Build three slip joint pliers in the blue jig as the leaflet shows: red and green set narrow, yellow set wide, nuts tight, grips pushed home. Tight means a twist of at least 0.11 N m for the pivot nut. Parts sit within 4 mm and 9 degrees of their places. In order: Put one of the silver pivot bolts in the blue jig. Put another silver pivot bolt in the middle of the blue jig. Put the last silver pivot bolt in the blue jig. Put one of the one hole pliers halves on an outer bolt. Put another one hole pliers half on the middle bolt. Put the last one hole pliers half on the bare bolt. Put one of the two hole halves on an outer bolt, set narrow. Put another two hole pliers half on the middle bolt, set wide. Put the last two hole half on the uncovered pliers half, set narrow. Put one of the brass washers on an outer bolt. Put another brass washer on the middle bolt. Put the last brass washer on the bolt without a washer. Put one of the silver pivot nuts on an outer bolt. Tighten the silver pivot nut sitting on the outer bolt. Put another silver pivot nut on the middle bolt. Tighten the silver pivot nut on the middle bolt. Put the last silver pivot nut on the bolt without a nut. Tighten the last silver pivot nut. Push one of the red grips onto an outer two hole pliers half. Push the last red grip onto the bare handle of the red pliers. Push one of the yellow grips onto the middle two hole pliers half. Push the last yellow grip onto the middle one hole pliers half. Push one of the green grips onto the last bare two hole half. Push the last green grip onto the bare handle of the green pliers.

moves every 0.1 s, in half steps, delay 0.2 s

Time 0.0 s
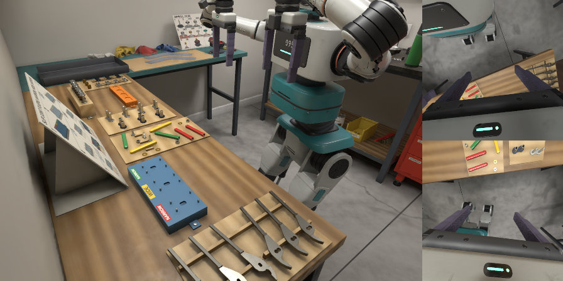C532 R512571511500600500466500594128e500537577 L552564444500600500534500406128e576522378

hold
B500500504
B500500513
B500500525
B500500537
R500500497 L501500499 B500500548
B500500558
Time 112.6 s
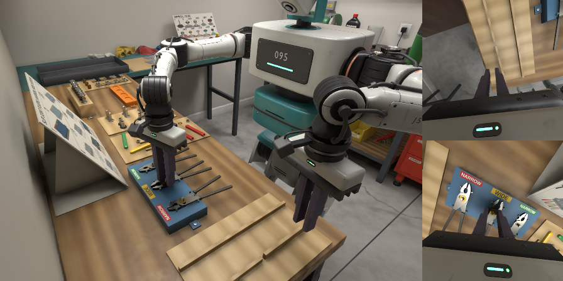C532 R470623389500600500419500558025e471553464 L547607338500600500453500588015e622549331

hold
R500476512
R499456531
R497464563
R496482590e461482586
R496494605
R497498610
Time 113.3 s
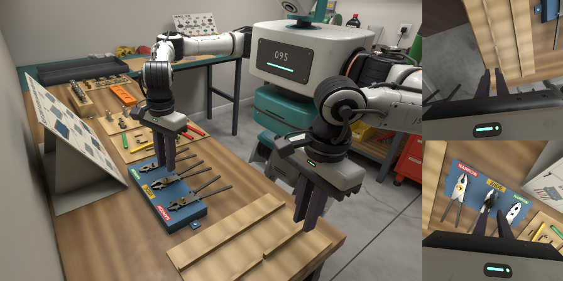C532 R469616402499600499419500559025e464549477 L547607338500600500453500588015e622549331

R498500613
R498502613503498499500
R498502613
R497500610
R497500610502498497500e513498609
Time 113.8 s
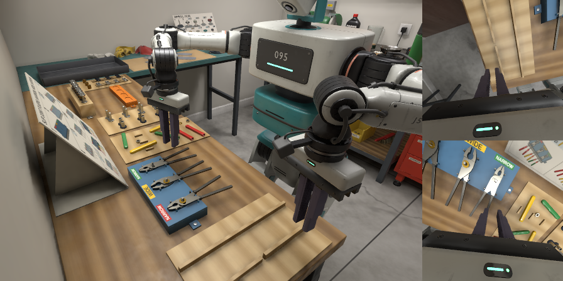C532 R468616432499600499418499558025e459549507 L547607338500600500453500588015e622549331

R498502613e522500612
R498502613e532502612
R496502612
R497502610
R497502608
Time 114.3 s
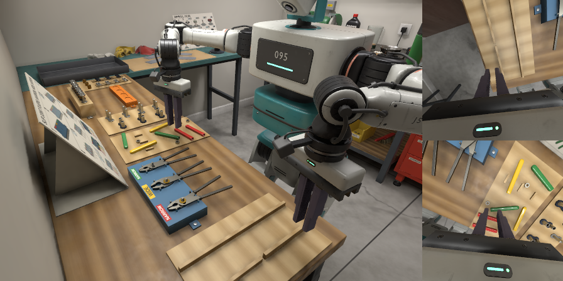C532 R468616463500600499418500557025e467550539 L547607338500600500453500588015e622549331

R497512600
R497522586
R498532558503498499500
R498536532
R500524514
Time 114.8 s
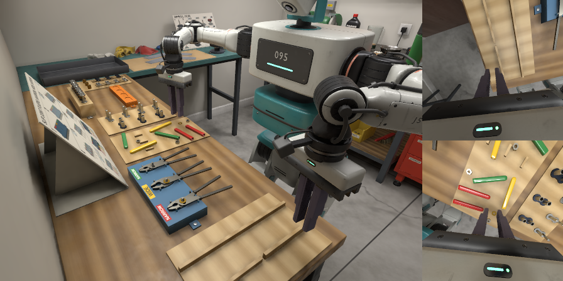C532 R467620488500600500418500557025e483553561 L548607338500600500453500588015e622549331

hold
R500502500
hold
R500502500
R505516503
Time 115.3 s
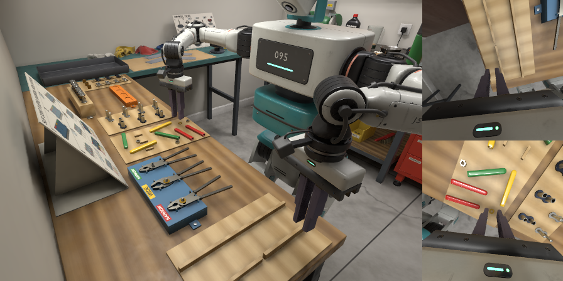C532 R467624490500600500417500556025e484553562 L547607338500600500453500588015e622549331

R510532507
R506536506
R502532504
R500520500
hold
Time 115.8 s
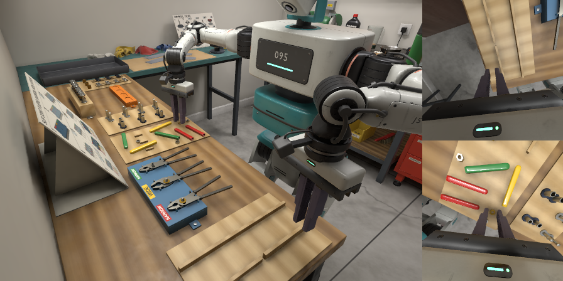C532 R468631491500600501417500556025e485554563 L547607338500600500453500588015e622549331

hold
hold
R500504500500500500489
hold
hold
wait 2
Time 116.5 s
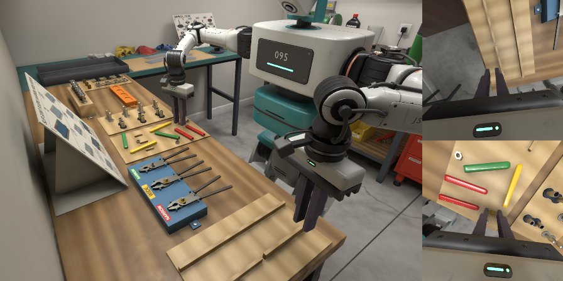C532 R468631491500600500417500556016e485554563 L548607338500600500453500588015e622549331

hold
R498474499
R499446494
R496434469
R493440438500502500500
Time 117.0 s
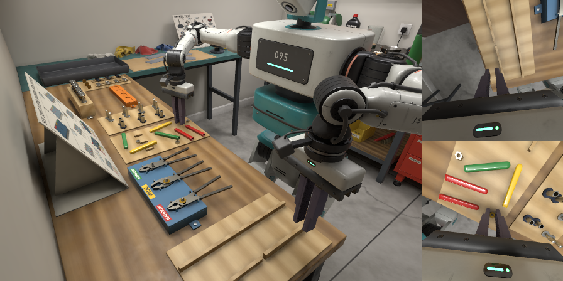C532 R468627491500600500417500556016e485553563 L547607338500600500453500588015e622549331

R487462413e433486423
R484484399e430486407
R484496392e435490398
R485498390e447492399
R485500390
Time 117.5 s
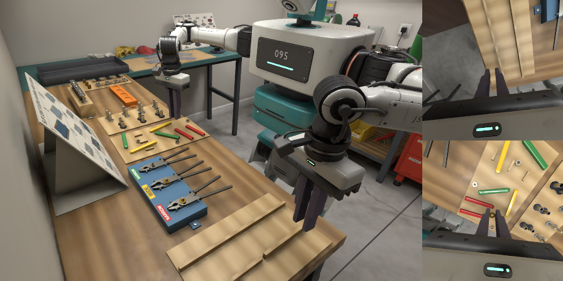C532 R465616470500600501418500557016e468550541 L547607338500600500453500588015e622548331

R483500391499502502500
R483500391
R485500390
R485500390
R483500391497502501500
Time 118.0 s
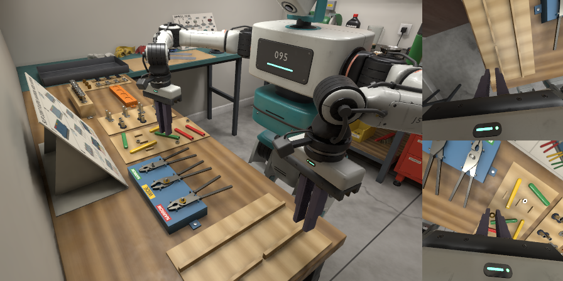C532 R461616439500600501418500558016e459550510 L547607338500600500453500588015e622549331

R483502398e509498406
R485506409e514498416
R489514433e514504435
R492520457
R494514480
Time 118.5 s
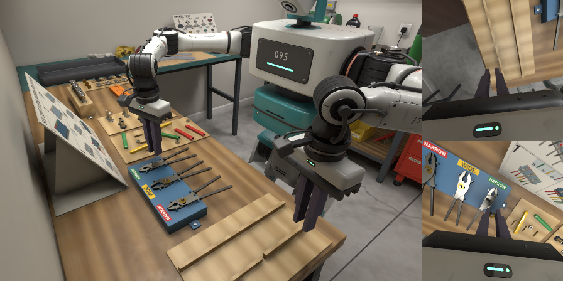C532 R457617411501600501419500559016e462550484 L547607338500600500453500588015e622548331

R496506495
hold
hold
hold
R500502500
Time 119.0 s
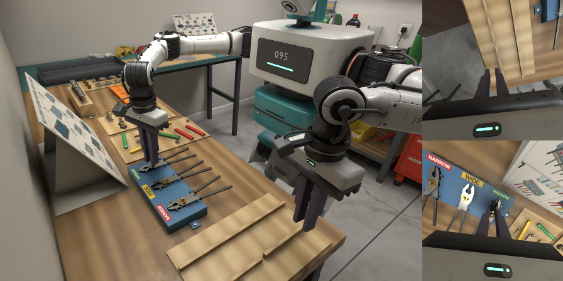C532 R456620407500600500419500559016e463551482 L547607338500600500453500588015e622549331

R500504500
R499508502
R499508502
R500510500
R500510500
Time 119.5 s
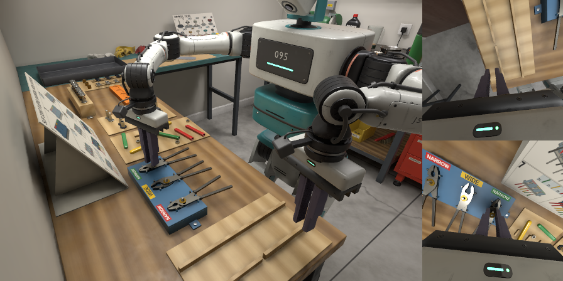C532 R456621408500600500419500559016e462552482 L547607338500600500453500588015e622549331

R500512500
hold
hold
R500500500
R500492500
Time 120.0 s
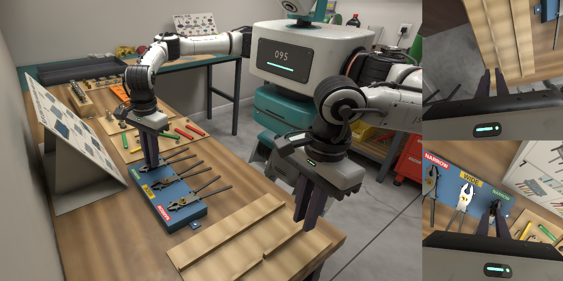C532 R456622408500600500419500559016e463552482 L548607338500600500453500588015e622549331

R498488496
R497488493
R495490492
R494492494
R496496495
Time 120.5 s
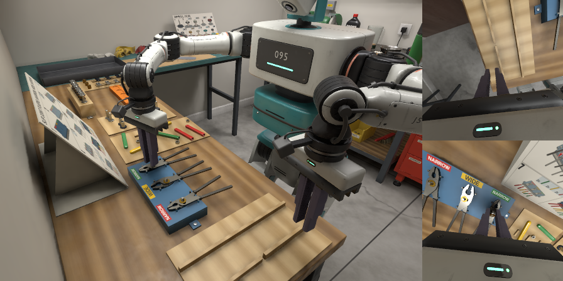C532 R456620406500600500419500559016e463551481 L547607338500600500453500588015e622549331

R498498499
hold
hold
R500502500
R500504500
R500506500
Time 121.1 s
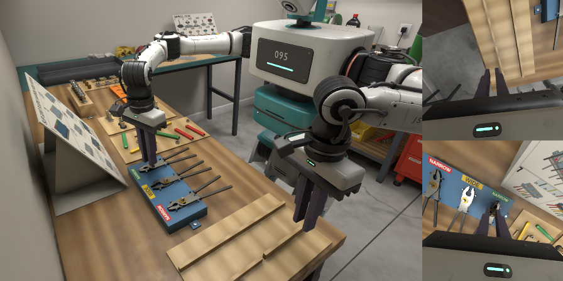C532 R455619406500600500419500559016e463551481 L547607338500600500453500588015e622549331

R500506500
R500506500
R500506500
hold
hold
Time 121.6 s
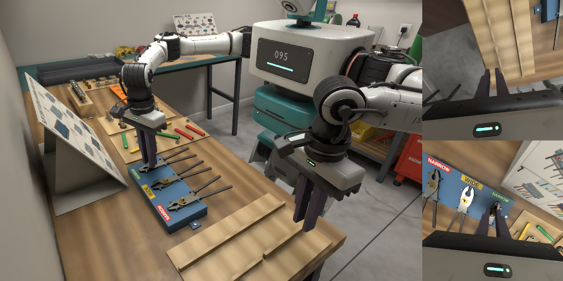C532 R455620406500600500419500559016e463552481 L547607338500600500453500588015e622549331

hold
hold
R499502497
R498504499
R500506500
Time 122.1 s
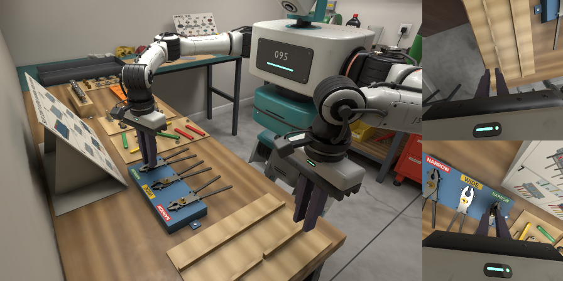C532 R455621406500600500419500559016e463552480 L547607338500600500453500588015e622549331

R500506500
R500504500
R500504500
R500504500
hold
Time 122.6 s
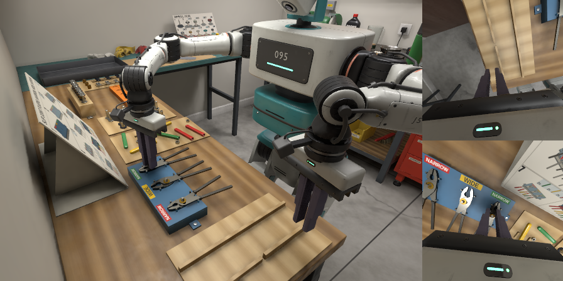C532 R455622406500600500419500559016e463553480 L547607338500600500453500588015e622549331

hold
R500500500500500500505
hold
hold
hold
hold
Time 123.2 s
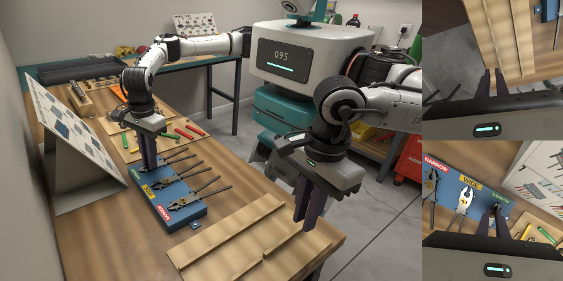C532 R455623406500600500419500559021e463553480 L547607338500600500453500588015e622549331

hold
R502492504
R505486508
R506482509
R507484507
R504492505
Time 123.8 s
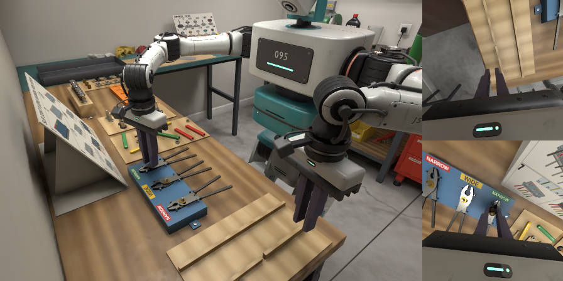C532 R456620407500600500419500559021e463552482 L547607338500600500453500588015e622549331

hold
R500500500
hold
R500500500500500500490
hold
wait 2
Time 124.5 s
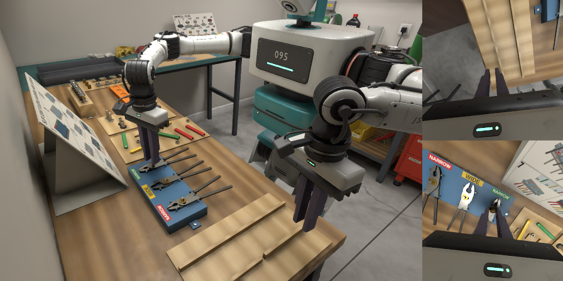C532 R457619408500600500419500559021e462551483 L547607338500600500453500588015e622549331

hold
R498502499
R498504499
R499506497
R499506497
R499506497
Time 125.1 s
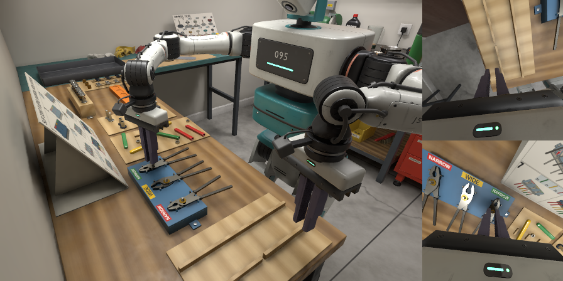C532 R456620408500600500419500559011e463552482 L547607338500600500453500588015e622549331

R498506499
R498502499
hold
hold
hold
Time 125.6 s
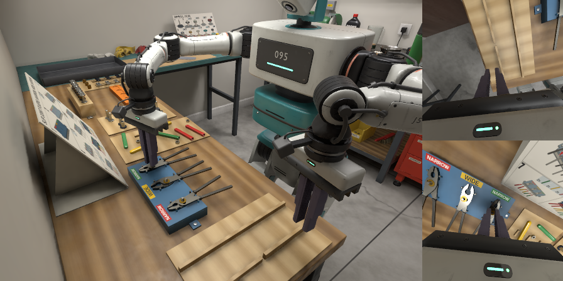C532 R456621407500600500419500559011e463552482 L547607338500600500453500588015e622549331

R505486515500496500510
R510472533500492500500e491480532
R518474557500482500500e486482558
R526486577500474500500e485490581
R529496588500470500500
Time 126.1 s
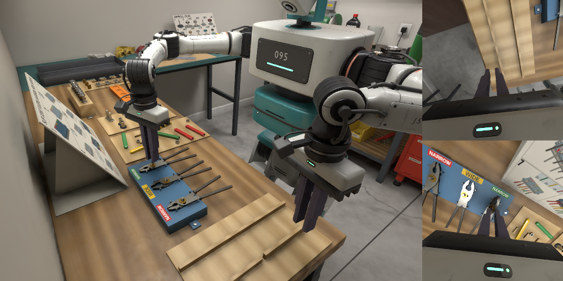C532 R457617412500600500416500555021e461549489 L547607338500600500453500588015e622549331

R529498591501470498500
R528500590501470498500
R527506587501470498500
R525514578501472498500
R522522565503476499500
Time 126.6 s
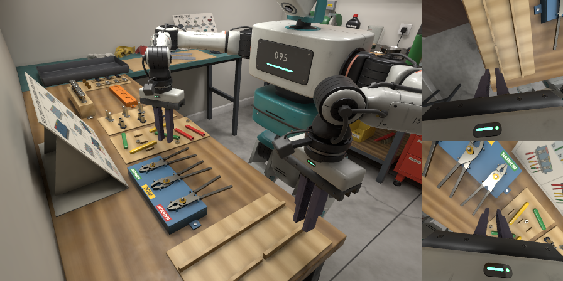C532 R465616436499600499404500529021e460550514 L547607338500600500453500588015e622549331

R517530544503484499500
R510534525501492498500
R504522512
hold
hold
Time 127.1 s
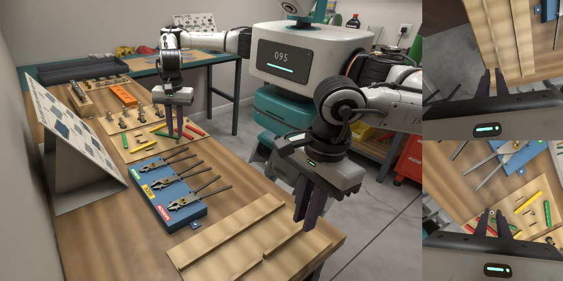C532 R470623449500600499401500513021e462553525 L547607338500600500453500588015e622549331

R500516507e501498503
R501532513
R501536510500498500500
R499532504
R499518502
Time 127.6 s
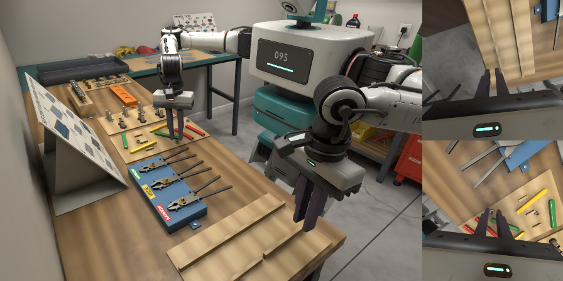C532 R470627451500600500401500513021e462554526 L547607338500600500453500588015e622549331

hold
hold
R500500500500500500479
hold
hold
hold
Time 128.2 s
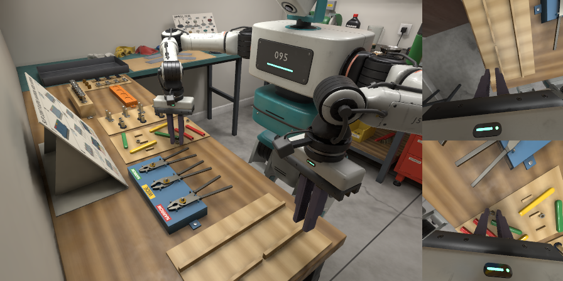C532 R470631452500600500401500512021e462555526 L547607338500600500453500588015e622549331

hold
hold
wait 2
R501472498
R502444494500494500500
R504438476500472500500
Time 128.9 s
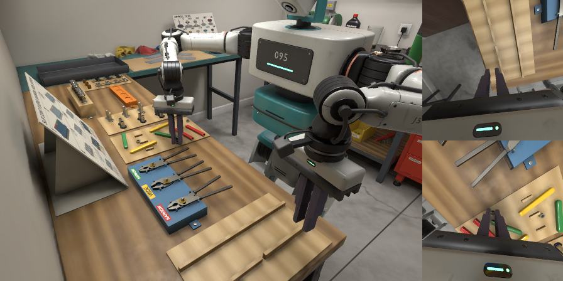C532 R470628451500600500401500512013e462555526 L547607338500600500453500588015e622549331

R507448457502450501500
R510464444502438501500
R510480440500432500500e491488437
R509492439500428500500e494490436
R510498437500428500500e496496436
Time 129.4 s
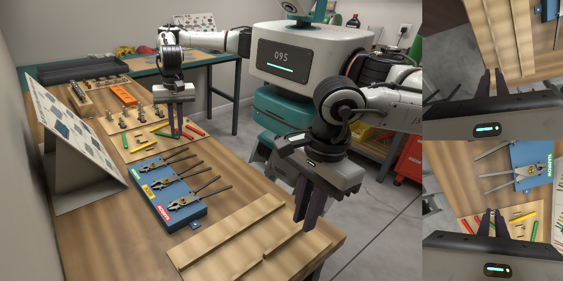C532 R472616440500600500406500466013e460550514 L547607338500600500453500588015e622549331

R510500437498430499500e500498438
R510500437497430501500
R510500437497430501500
R510500437499430502500
R510500437499428502500
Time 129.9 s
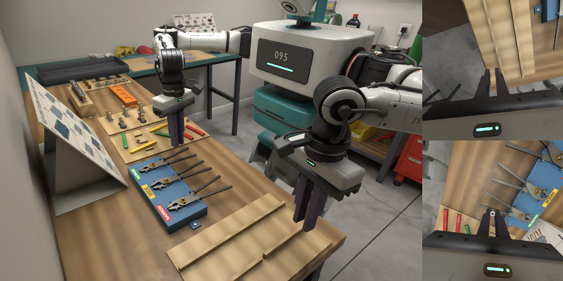C532 R475616422500600500449500414013e460549496 L547607338500600500453500588015e622549331

R510500437498428499500
R510500437498430499500
R510500437497430501500e518498443
R510500437499428502500e522494445
R510500437499428502500e525494443
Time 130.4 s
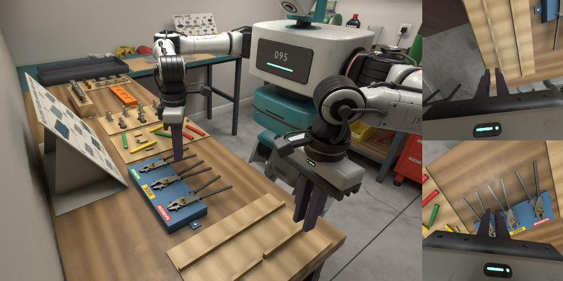C532 R477616405500600501515500401013e464550478 L547607338500600500453500588015e622548331

R510500437497430501500
R510498437497430501500
R510500437499428502500
R511502436500430500500
R512502429498438499500
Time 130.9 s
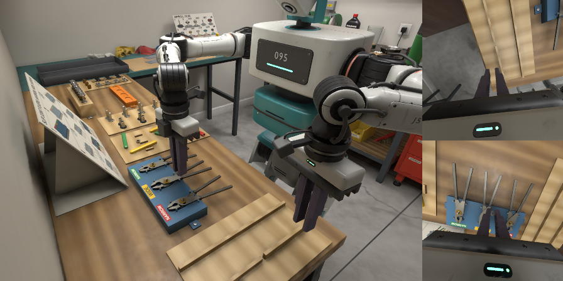C532 R480616387500600501575500434013e473550461 L547607338500600500453500588015e622549331

R512504427497450501500
R508514441497472501500
R505520460499490502500
R500514481
hold
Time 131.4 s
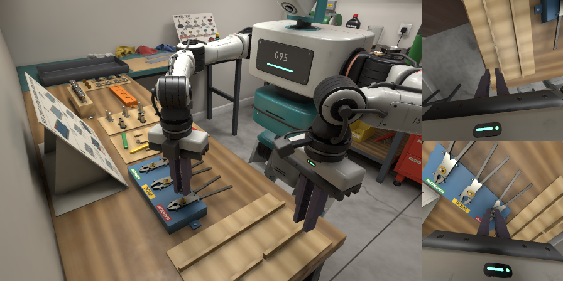C532 R483619371501600501594500466013e487552445 L547607338500600500453500588015e622549331

R500500500
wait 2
R500502500
hold
R502504501
R502508501
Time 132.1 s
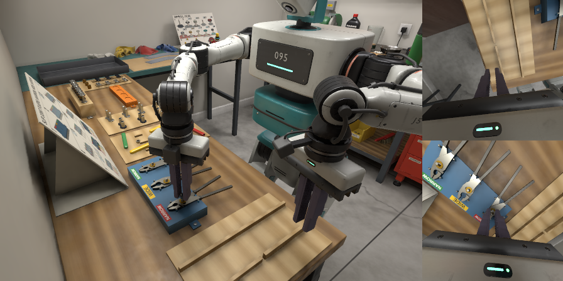C532 R483619370500600500594500465013e488553445 L547607338500600500453500588015e622549331

R500508500
R498508499
hold
hold
R501500498497544501500e493496503
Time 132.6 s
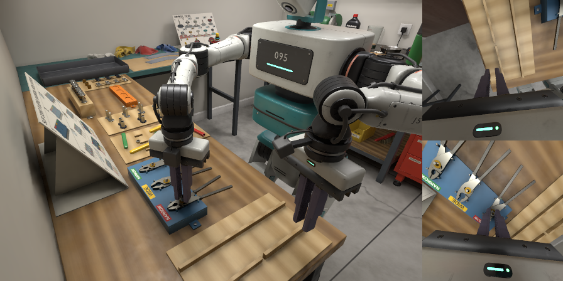C532 R483621370500600501594500465013e488554445 L547607338500600500453500588015e622549331

R501500498499590502500
R500500500500604500500
R500502500500604500500e499498502
R500502500498604499500
R500500500500604500500
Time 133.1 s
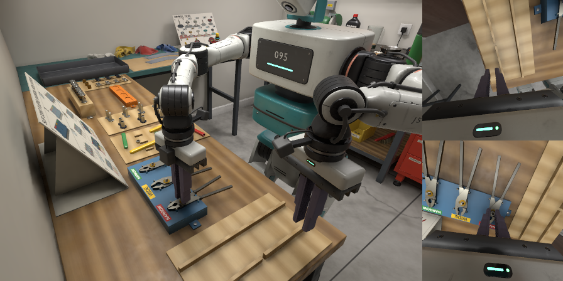C532 R483621370500600500554500416013e487553445 L547607338500600500453500588015e622549331

R500500500500604500500
R500502500500604500500e501496498 Le500502500
R500502500500604500500
R500502500500604500500
R500502500501604498500
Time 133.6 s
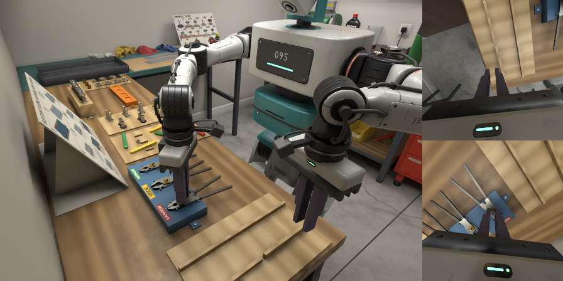C532 R483621370500600500459499409013e487553445 L547607338500600500453500588015e622549331

R500502500501604498500e502496497
R502502501500604500500
R502502501500604500500
R502502501501604498500
R502502501501604498500
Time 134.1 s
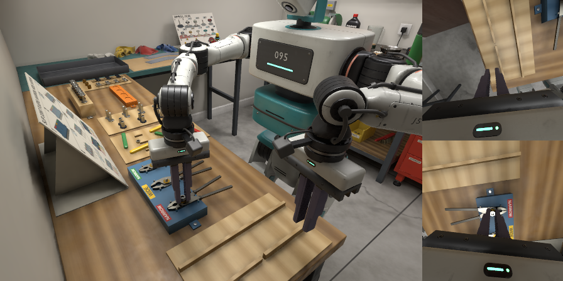C532 R483621370499600500401499486013e487553445 L548607338500600500453500588015e622549331

R502502501500604500500e501496498 Le500502500
R502502501500604500500 Le502492501
R502502501501604498500
R502502501499606497500
R502502501500606500500
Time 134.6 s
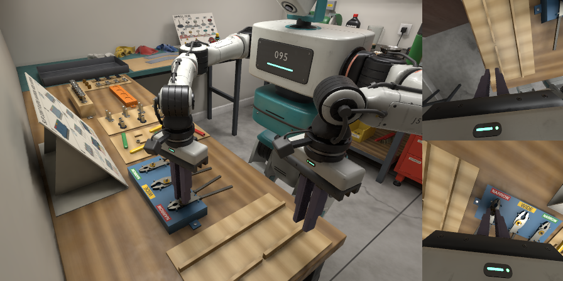C532 R483621370499600500435499576013e488553445 L547607338500600500453500588015e622548331

R503502499500604500500e500496500
R503502499500604500500
R501502498498604499500
R501502498498604499500
R501502498498596499500e497498501
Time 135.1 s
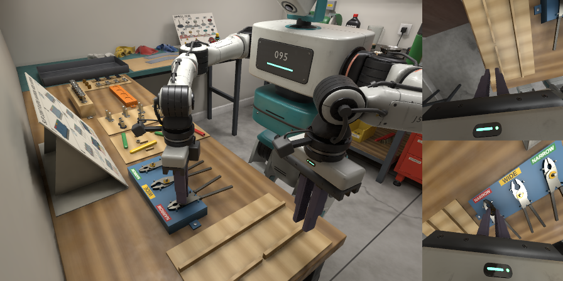C532 R483621370499600501530500595013e488553445 L547607338500600500453500588015e622548331

R501502498498560499500
hold
hold
hold
R500500500500500500500
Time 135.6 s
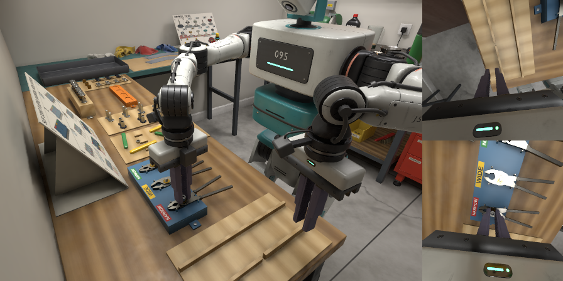C532 R483621370500600500577500564013e487553445 L547607338500600500453500588015e622548331

hold
hold
hold
R500500500500500500515
R500500500500500500508
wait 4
R500500500500484500500
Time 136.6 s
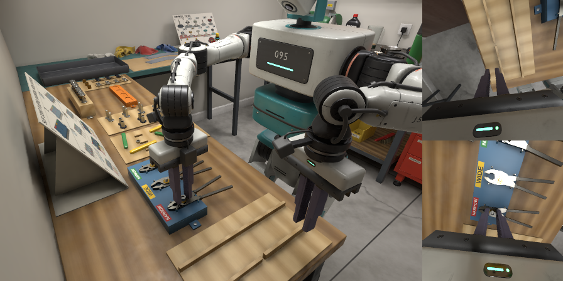C532 R483621370500600500577500564021e487553445 L547607338500600500453500588015e622548331

R501500498500442500500
R501500498501408498500
R500500500500396500500
R500500500500396500500e500496500
R498500499500396500500
